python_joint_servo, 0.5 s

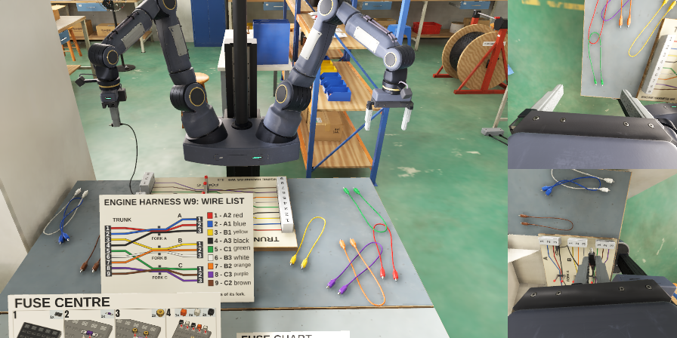R joints 44 -11 11 111 -16 69 53, 271 -417 332, 0 -1 -100, -99 -15 1, 12. L joints 28 3 -7 94 -17 72 -31, 329 477 335, 0 0 -100, 0 -100 0, 110. Torso joints 589. Base. Camera 1473 27 878, -85 1 -52, 2 100 0
right.servo_j([0.763, -0.185, 0.186, 1.937, -0.287, 1.202, 0.921])
right.gripper.move(0.012)
left.servo_j([0.480, 0.046, -0.127, 1.646, -0.295, 1.259, -0.542])
left.gripper.move(0.110)
torso.move(0.589)
base.move(0.000, 0.000, 0.000)

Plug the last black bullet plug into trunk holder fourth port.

right.servo_j([0.556, -0.133, 0.358, 1.906, -0.312, 1.306, 0.655])
right.gripper.move(0.000)
